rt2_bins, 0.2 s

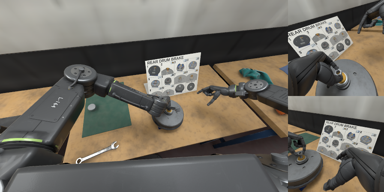R 420 -365 190, -17 53 -83, 95 31 0, 51, tips 13 -4 105, 13 82 105, 5 37 63, -8 34 55, -18 32 50. L 396 -172 145, -9 -41 -91, -97 22 0, 8, tips 14 -25 104, 13 -52 105, 6 -38 53, -8 -36 47, -18 -35 43. Base. Head -3 54. Camera 126 -6 650, 58 -3 -81, -5 -100 0

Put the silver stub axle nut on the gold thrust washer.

0 128 128 128 128 128 128 96 128 128 128 128 128 128 128 128 128 128 128 128 128 128 128 128 128 124 128 128 128 255 128 128 128 128 128 128 128 128 128 128 128 128 128 128 128 128 128 128 128 128
